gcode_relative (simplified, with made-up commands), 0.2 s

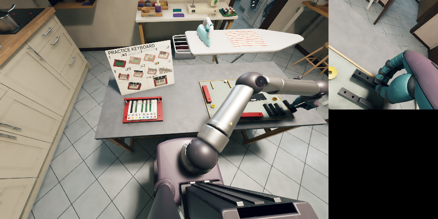R 310 -701 71, 0 -4 -100, 3 -100 4, 6, tips 15 37 124, 24 58 126, 7 58 125, -9 40 60, -21 40 54. Base. Head -4 60. Camera 8 146 667, 50 -4 -87, -8 -100 0

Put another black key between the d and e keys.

G91 G1 X-0.3 Y0.5 Z3.0 A0.0 B0.0 C0.0 S0.0
M100 (ring) 0.0 0.9 -1.5
M100 (little) -0.4 0.7 -1.1
